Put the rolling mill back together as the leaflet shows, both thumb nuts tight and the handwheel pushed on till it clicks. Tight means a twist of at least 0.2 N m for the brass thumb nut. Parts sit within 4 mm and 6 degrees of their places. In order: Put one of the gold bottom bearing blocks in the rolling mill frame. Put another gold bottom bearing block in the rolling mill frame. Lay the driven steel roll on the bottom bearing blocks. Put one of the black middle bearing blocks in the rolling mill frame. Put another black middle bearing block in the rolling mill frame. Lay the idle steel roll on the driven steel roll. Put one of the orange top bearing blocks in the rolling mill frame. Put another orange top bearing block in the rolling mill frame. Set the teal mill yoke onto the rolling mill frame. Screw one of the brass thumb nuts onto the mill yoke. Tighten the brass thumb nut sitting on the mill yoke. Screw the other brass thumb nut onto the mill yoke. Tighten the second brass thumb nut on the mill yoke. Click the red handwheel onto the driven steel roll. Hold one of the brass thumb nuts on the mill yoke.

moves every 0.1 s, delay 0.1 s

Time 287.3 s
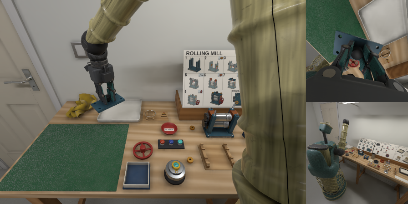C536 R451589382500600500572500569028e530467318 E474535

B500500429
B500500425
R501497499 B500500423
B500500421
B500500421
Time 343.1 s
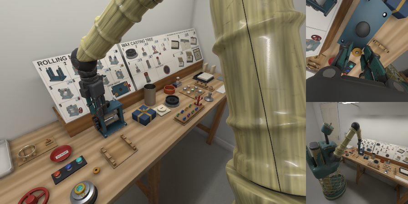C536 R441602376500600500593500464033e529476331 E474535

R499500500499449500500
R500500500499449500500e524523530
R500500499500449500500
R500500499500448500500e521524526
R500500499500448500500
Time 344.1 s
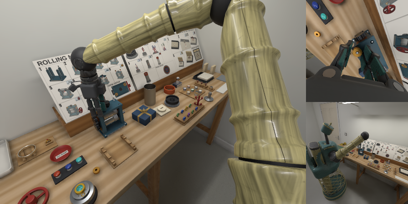C536 R440602376500600500496500600033e551501359 E474535

R500500499500449500500
R500500500500449500500e508522514
R499500500500449500500
R500500500500449500500e506521512
R500500500500448500500
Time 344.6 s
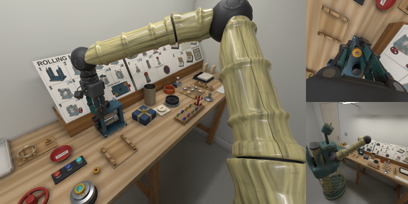C536 R440602376500600500414500552033e556513367 E474535

R500500500500448500500e504521511
R500500499500448500500
R500501500500448500500e503518509
R499500499500449500500
R499500500500457500500e501516507
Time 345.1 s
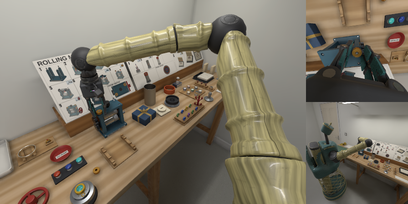C536 R440602376500600500410500456033e559524373 E474535

R500500500500471500500
R500500500500485500500
R500499500500494500500
hold
hold
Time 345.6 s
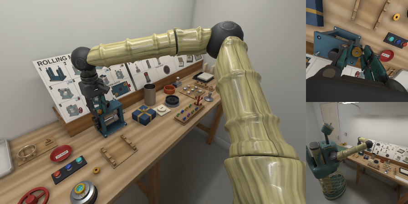C536 R440602376500600500434500425033e560529375 E474535

R500500499500500500486
R500500499
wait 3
R500500499500500500495
hold
hold
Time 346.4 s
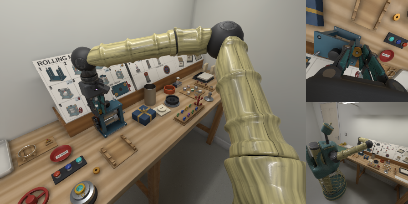C536 R440602376500600500434500425023e560528375 E474535

R500500499500507500500
R500501499500516500500
R500501499500529500500e498493497
R499501499499540500500
R499501499499545500500e496487494
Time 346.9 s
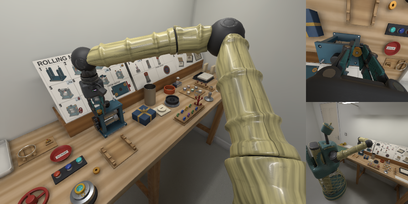C536 R440602376500600500413500451023e559526374 E474535

R499501499500546500500
R500501499500546499500e496484492
R499501498500546499500
R499501498500546500500e495484491
R500500499500547500500
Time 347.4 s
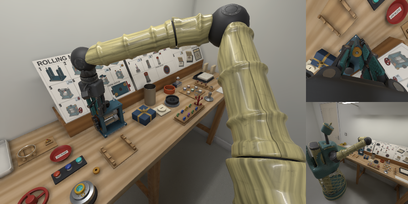C536 R440602376500600500406500534025e557517369 E474535

R500500499500547500500e494482490
R500500498500547500500
R500500498500547500500e493481488
R500499498500546500500
R500499498500546500500e492481487
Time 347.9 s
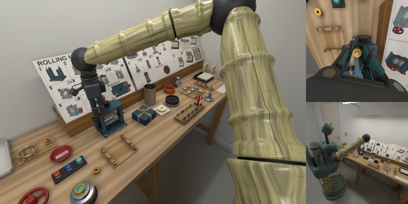C536 R440603376500600500466500594025e554508364 E474535

R500498498499547500500
R500499498499546500500
R500499499500545500500e488479483
R500498499500546499500
R500498499500546500500e486479481
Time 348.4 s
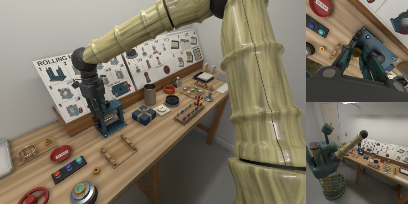C536 R440603376500600500551500586024e549497356 E474535

R500499499500545500500
R500499499500546500500e483479479
R500499499500546499500
R500499499500546499500e480480476
R500499499500547500500
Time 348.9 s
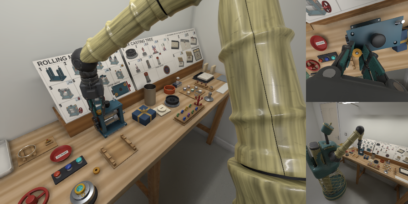C536 R441603376500600500599500516024e540485344 E474535

R500499499500546500500
R500499498500546499500e475483473
R500499499500545499500
R500499499500546500500
R500498499500546500500e472487470
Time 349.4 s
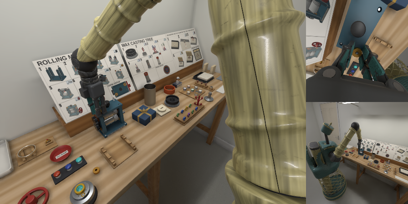C536 R440603376500600500576500435023e528476330 E474535

R500499499500546499500e472489472
R500499499500546499500
R500499499500546500500e470493470
R500499498500546500500
R500499498500545499500e469497470
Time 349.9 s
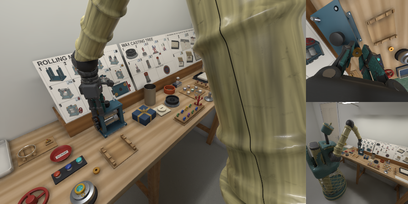C536 R441603376499600499497499400023e512470315 E474535

R500499498500543499500
R500499499500533499500
R500499499501521499500e485500487
R499499499501511500500
R499499499500503500500
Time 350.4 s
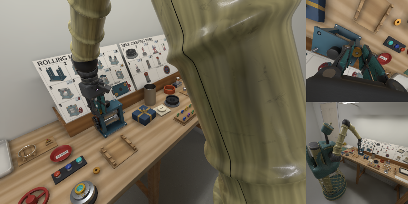C536 R441603376500600500440500420023e499470302 E474535

hold
hold
R499498499500499500490
hold
hold
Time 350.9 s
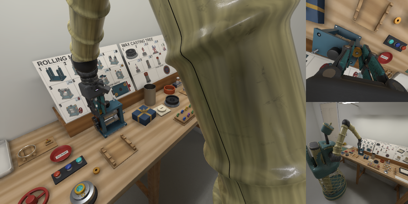C536 R440603376500600500439500421022e498470302 E474535

R500498499
R500498499500501500500
R500499499500505500500
R500498499500508500500
R500498499500509500500
R500498499500507500500
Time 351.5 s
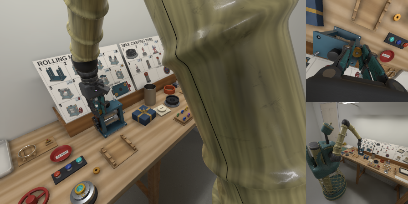C536 R441603376500600500433500426022e497470301 E474535

hold
hold
R500498499500501500514
R500498499500501500511
R500498499500500500500
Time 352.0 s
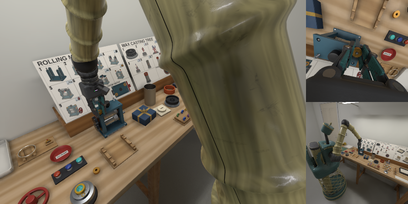C536 R440603376500600500429500429026e495470300 E474535

hold
R500500500
R500498500500498500500
R500495499500496500500
R500493499500491500500
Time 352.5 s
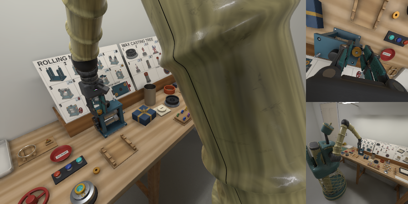C536 R440602376500600500431500428033e496470299 E474535

R499490500500487500500
R500487500500484500500
R501486500500484500500
R501491500500490500500
R500497500
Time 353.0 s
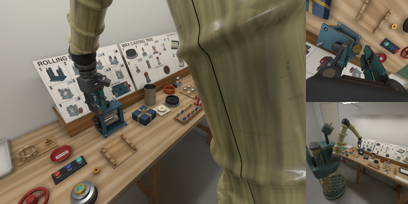C536 R441596376500600500451500413033e502468301 E474535

hold
hold
R500500498500498500505
R501500496500496500500
R501499492500492500500e509498502
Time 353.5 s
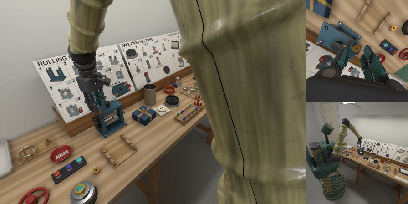C536 R440596376500600500454500411037e503467301 E474535

R501499488500488500500e513497502
R501499485500485500500e513496501
R500500483500483500500
R500500482500483500500
R502500481499483500500
